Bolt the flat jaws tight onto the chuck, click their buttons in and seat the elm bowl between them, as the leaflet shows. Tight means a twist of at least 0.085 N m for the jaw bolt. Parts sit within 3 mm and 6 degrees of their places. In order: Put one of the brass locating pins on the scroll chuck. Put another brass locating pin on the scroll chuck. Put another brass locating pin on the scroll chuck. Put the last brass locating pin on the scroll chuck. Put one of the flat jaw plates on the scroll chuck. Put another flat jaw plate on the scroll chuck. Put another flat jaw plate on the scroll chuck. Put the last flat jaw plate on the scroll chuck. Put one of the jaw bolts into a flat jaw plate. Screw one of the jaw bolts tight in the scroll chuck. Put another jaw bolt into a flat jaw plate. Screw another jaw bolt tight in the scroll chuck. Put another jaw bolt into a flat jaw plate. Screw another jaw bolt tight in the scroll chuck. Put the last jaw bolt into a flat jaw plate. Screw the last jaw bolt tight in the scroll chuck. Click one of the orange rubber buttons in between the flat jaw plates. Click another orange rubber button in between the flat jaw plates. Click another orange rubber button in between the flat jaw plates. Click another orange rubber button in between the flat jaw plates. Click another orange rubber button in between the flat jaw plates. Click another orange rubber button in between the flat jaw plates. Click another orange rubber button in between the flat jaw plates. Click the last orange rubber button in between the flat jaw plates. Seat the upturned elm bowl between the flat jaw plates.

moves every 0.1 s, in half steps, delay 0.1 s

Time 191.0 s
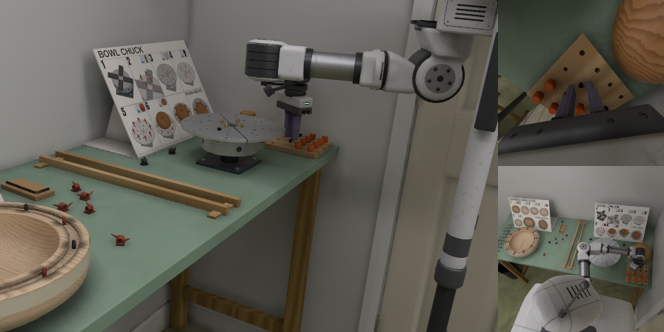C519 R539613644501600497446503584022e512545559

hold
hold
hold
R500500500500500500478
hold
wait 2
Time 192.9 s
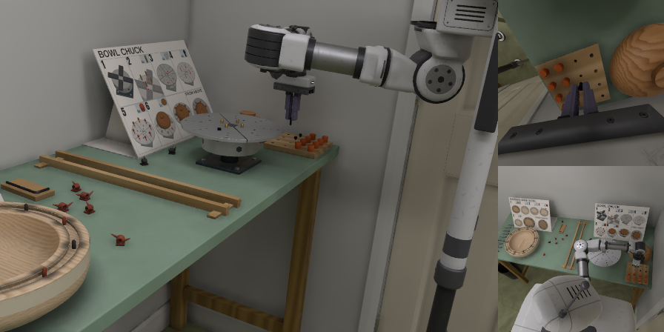C519 R537595642501600500407502537009e512535555

R474456477499380498500e500466466
R471460475499380498500e501466463
R466466471499380498500e501466456
R461474466501378497500e504468457
R458482464499378498500e505468454
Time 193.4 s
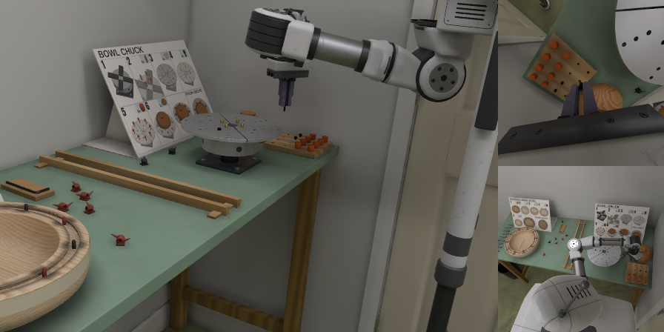C519 R530585635500600501423501436009e512526545

R457488462499380498500e506472456
R457494462499380498500e507474458
R456498460499378498500e508476460
R456500460498378496500e510474463
R457500462498380496500e510476468
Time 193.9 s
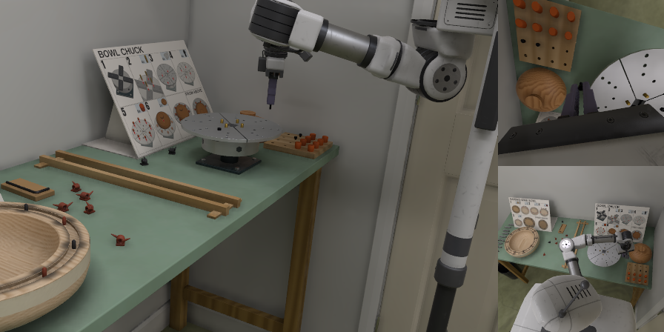C519 R519584625499600500520500402009e514520535

R457500462497380499500e510478468
R456500460497382499500e512476467
R458502459499392498500e513478468
R460504463499408498500e511482469
R464514467499436498500e507492476
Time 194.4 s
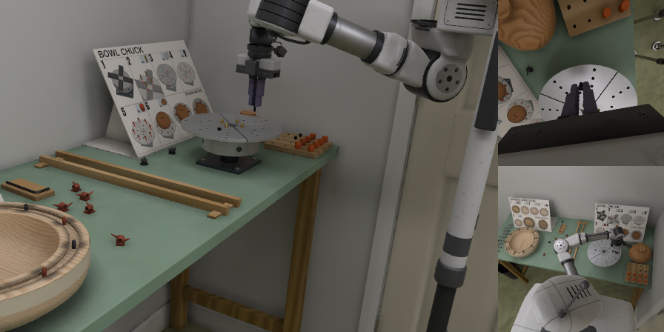C519 R508584614500600497592499461009e517514527

R470524473499462498500
R483520484500484500500
hold
R500500500
R500500500500500500500
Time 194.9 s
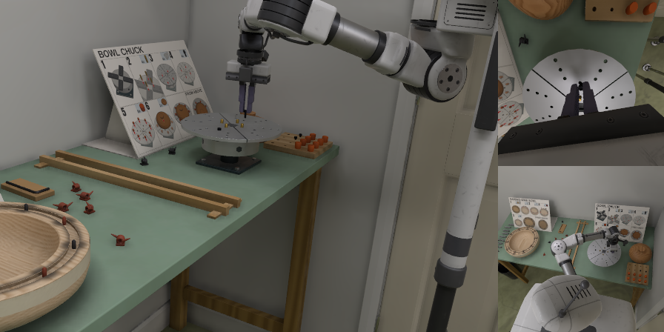C519 R504587611500600497598499478009e517515524

hold
R497502499
R496502497
R496504497
hold
R500506500
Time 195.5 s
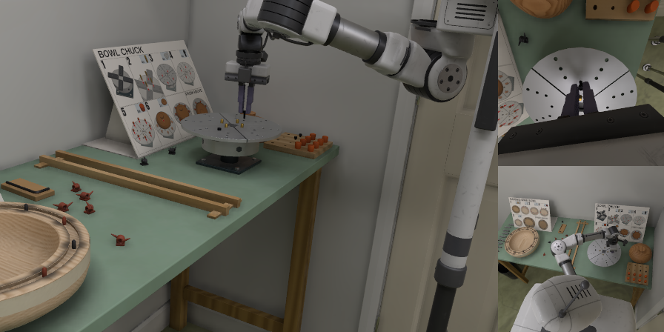C519 R504588610501600497598499478009e517515524

R500508500
R500510500
R500508500
hold
R500502500
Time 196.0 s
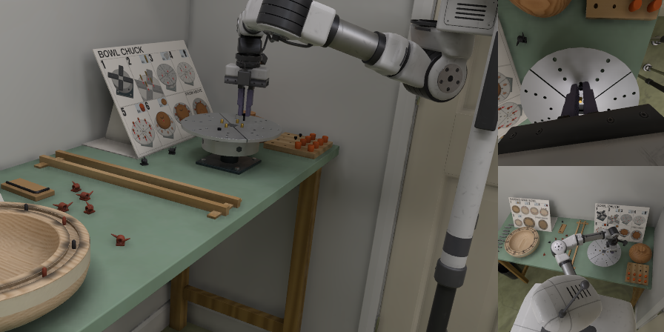C519 R504590610501600497598499478009e517516524

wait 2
R500504500
R500506500
R500510500
R500510500
hold
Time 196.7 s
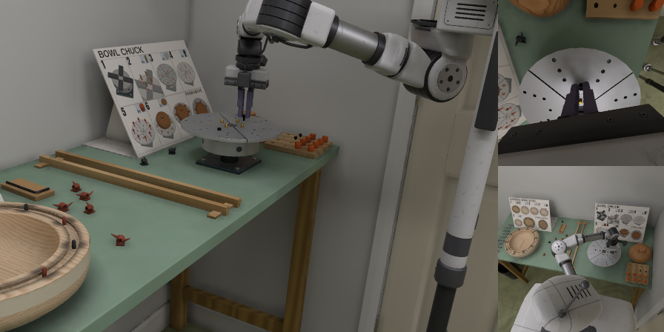C519 R503591610500600497598499478009e517517524

hold
R500502500500550500500
R500502500500600500500e495520496
R500502500502624499500
R502502499499626498500e495522496
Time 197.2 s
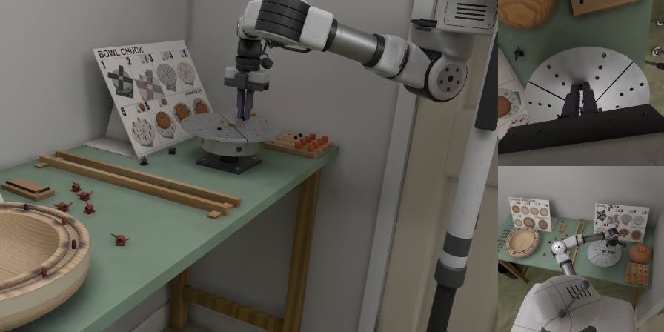C519 R503592610500600497579498438009e516521523

R502502499499626498500
R502502499500626500500e496520497
R502502499500626500500
R502502499500626500500e496522497
R501502497499626498500
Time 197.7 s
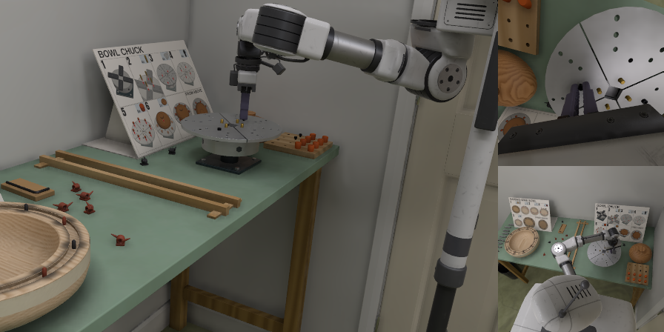C519 R503592610500600498480498402009e515527523

R501502497499626498500e497518499
R501502497499626498500
R501502497500626500500e498512501
R501502497500628500500
R501502497500628500500e498514501
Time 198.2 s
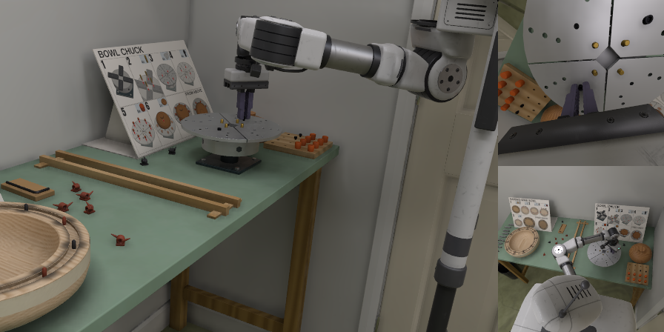C519 R503592611501600498403500475009e514531522

R500502496500626500500
R500502496500626500500e499512498
R500502496500626500500
R500502496498626501500e499512498
R500502496500626500500e499510503
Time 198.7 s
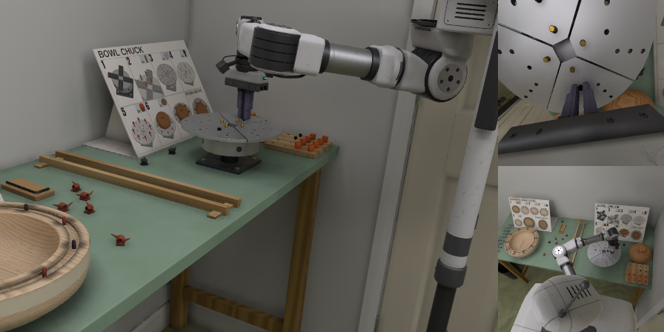C519 R504592611501600498435502576009e514535522

R498502496500626500500
R498502496500626500500e500510496
R498502496501626502500
R499502498501626502500e500504500
R499502498500626500500
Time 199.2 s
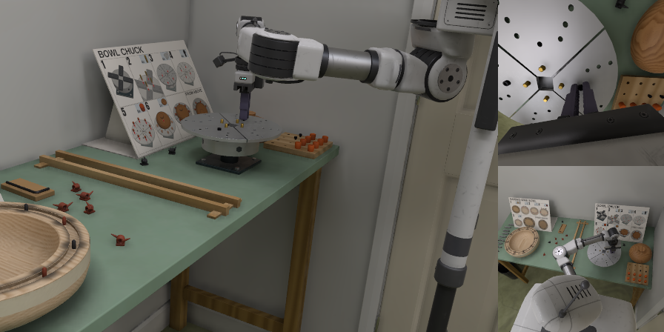C519 R504592610500600498540502592009e514537522

R499502498500626500500e499508503
R499502498500618500500
R499500498500578500500
R499496498
hold
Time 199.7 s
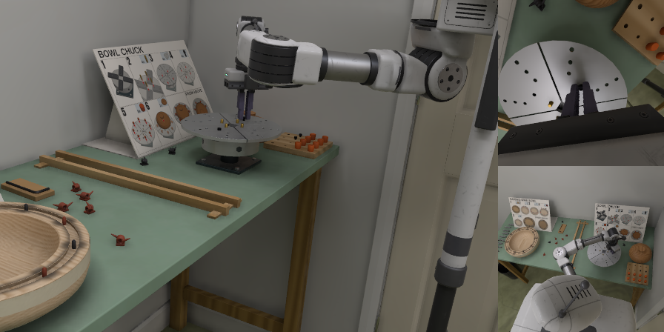C519 R503592610501600498597500526009e514539522

hold
R499494498500500500514
R499494498500500500506
hold
hold
R500502500500472500500e501490497
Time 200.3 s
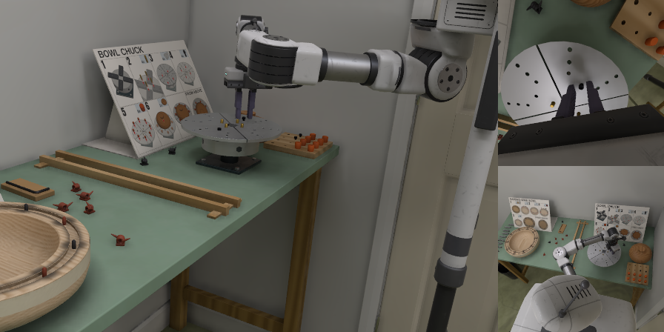C519 R503591610501600498597500525023e514539522

R501502502500426500500
R500500500498390501500e500492500
R500500500498376501500e500490504
R500502500500372500500
R500502500500372500500e501492497
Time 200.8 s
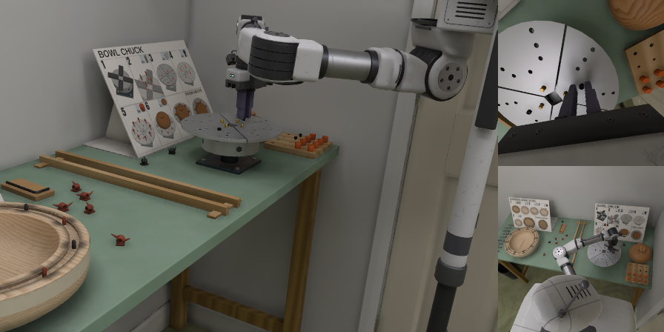C519 R503592610500600497551502586015e514537522

R500500500500374500500e501486497
R500500500500374500500
R503502501499374498500e501488502
R500502500499374498500
R500500500498374501500e501486502
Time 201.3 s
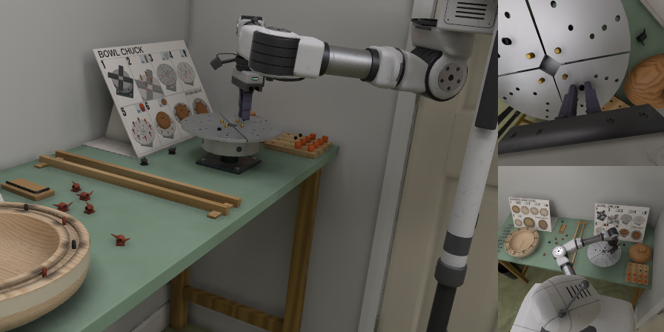C519 R504592610501600497445503584015e514534522

R500500500500374500500e502486499
R500500500500374500500
R500502500500372500500e502486499
R500502500498372501500
R500500500500374500500e503480501
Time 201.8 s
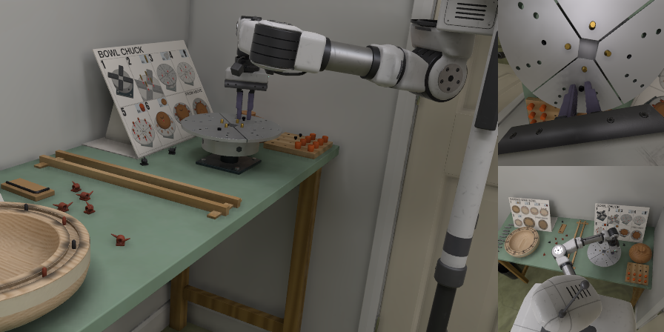C519 R503592610500600498401500487015e514531522

R500500500500374500500
R500500500500374500500e503482501
R500502500499374498500e503478505
R500502500499374498500
R500500500500374500500e504480503
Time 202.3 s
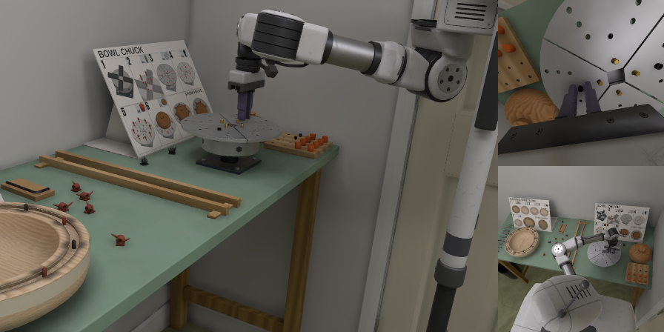C519 R503592610501600497468497405015e515526523

R500500500500374500500
R500500500500374500500e505474504
R500502500500372500500
R500502500500372500500e506472506
R501500502500374500500
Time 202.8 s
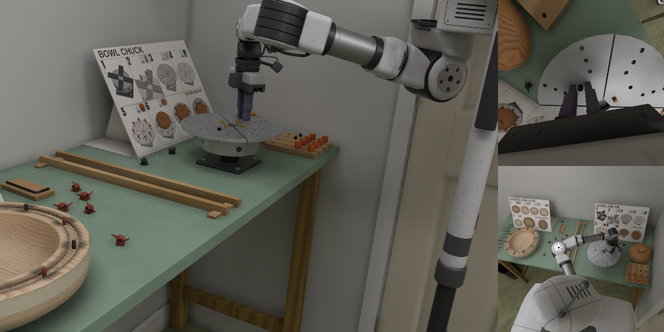C519 R503593610501600497571498430015e516520524

R500500500500402500500
R500500500500448500500
hold
hold
hold
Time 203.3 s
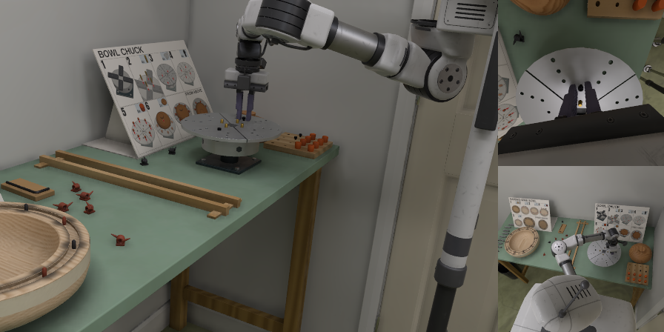C519 R503593610501600497598499479015e517518524

R500500500500500500485
hold
hold
hold
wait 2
R500500500500528500500
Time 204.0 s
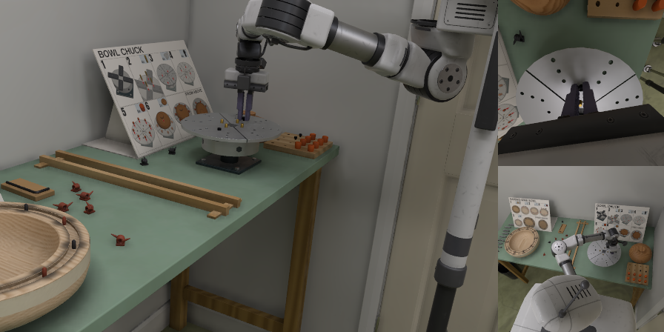C519 R503593610501600497598499479009e517518524

R500500500500574500500e497512499
R500500500500610500500
R502500499500624500500e495522496
R502500499500626500500
R502500499500626500500e496518497
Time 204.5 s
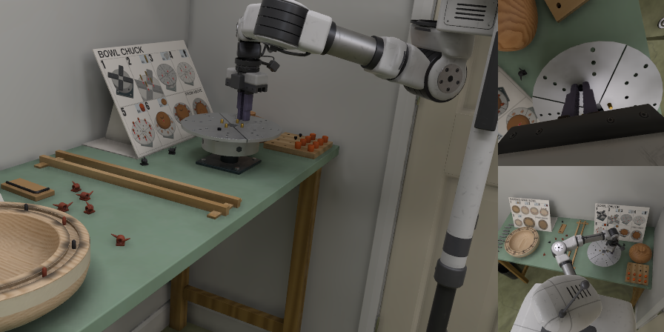C519 R503593610500600497555498417009e515523523

R502500499500626500500
R502500499499628498500e496520497
R504500498499628498500
R503500496500626500500e498518496
R503500496500626500500
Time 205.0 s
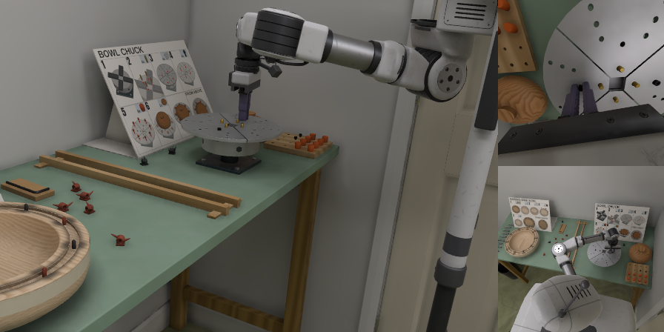C519 R503593611500600498449498414009e515528522

R503500496499626498500e498512501
R503500496499626498500
R503500496500626500500e499510498
R500500496500626500500
R500500496498626501500
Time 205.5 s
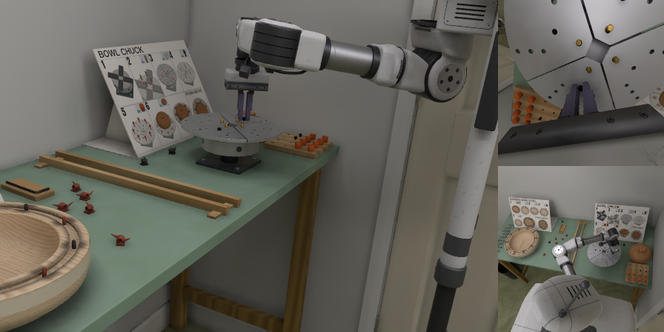C519 R503593611501600498400501508009e514532522

R500500496498626501500e498514501
R500500496500626500500
R500500496500628500500e500504500
R500498496500626500500
R498498496500626500500e499506503
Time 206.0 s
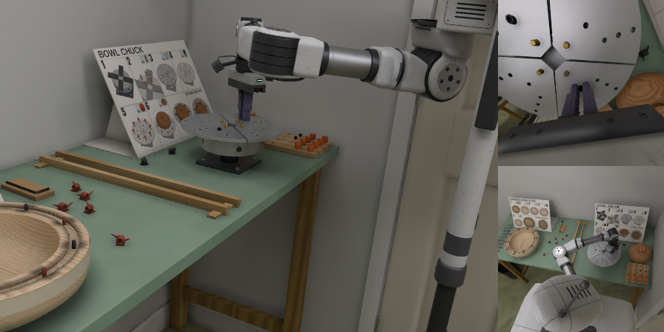C519 R504593611501600498464502593009e514535522

R498498496501626502500
R498498496501626502500e500506500
R498498496500626500500
R499498498500626500500e499504503
R499498498500626500500
